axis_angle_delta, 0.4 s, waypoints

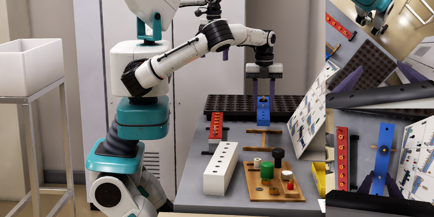R 491 -65 130, 1 0 -100, 99 -12 0, 44. L 322 356 261, 0 0 -100, -70 71 0, 128. Base. Camera 252 -1898 615, -7 96 -25, 100 7 -3

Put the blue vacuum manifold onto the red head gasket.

right position: -14.4 1.4 0.3; rotation: -0.04 0.10 0.99 3.2; gripper: 3.4
left position: 0.0 0.0 0.0
base: 0.0 0.0 0.0
